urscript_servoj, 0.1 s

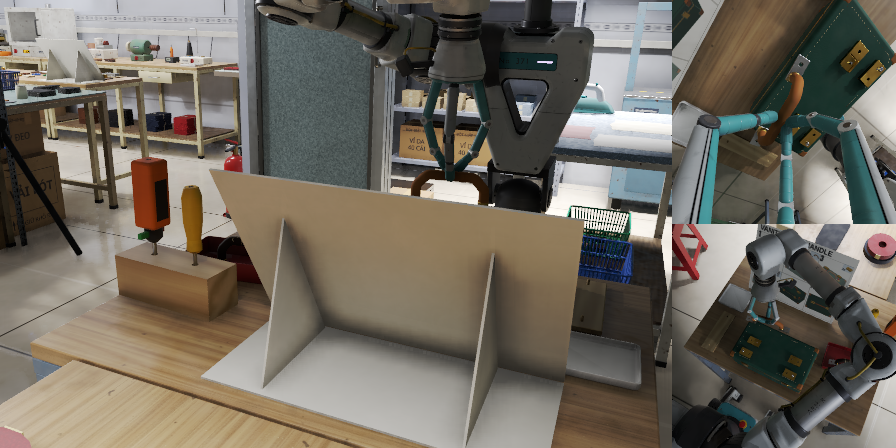R joints 117 29 -97 97 -65 95 57, 457 -27 993, -15 -3 -99, -97 -19 15, 8, tips 0 -16 198, 4 6 197, -4 6 197. Torso joints 257. Camera 1371 243 1222, -84 -43 -32, -46 89 1
servoj([2.0411, 0.4992, -1.6967, 1.6889, -1.1395, 1.6623, 0.9899])
rq_move(243)
set_thumb([0.000, -0.016, 0.198])
set_index([0.004, 0.006, 0.197])
set_middle([-0.004, 0.006, 0.197])
set_torso([0.257])

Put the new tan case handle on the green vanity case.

servoj([2.0531, 0.5810, -1.7032, 1.7902, -1.1261, 1.6526, 1.0686])
rq_move(255)
set_thumb([0.000, -0.001, 0.194])
set_index([-0.005, -0.005, 0.191])
set_middle([0.005, -0.005, 0.192])
